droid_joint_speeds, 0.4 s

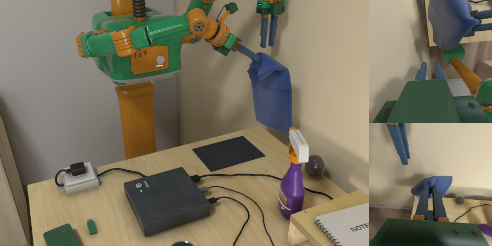R joints 104 -13 -78 54 -63 52 -25, 363 256 1052, 1 83 -56, 100 -1 1, 9. L joints 141 -8 96 83 41 98 104, 278 362 1057, 0 0 -100, 0 -100 0, 20. Torso joints 714. Camera 1252 -361 1420, -80 35 -49, 41 91 -2

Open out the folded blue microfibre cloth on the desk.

[-0.03, -0.08, 0.03, -0.12, 0.02, -0.02, -0.08, 0.91, 0.00, 0.00, 0.00, 0.00, 0.00, 0.00, 0.00, 0.75, 0.000]
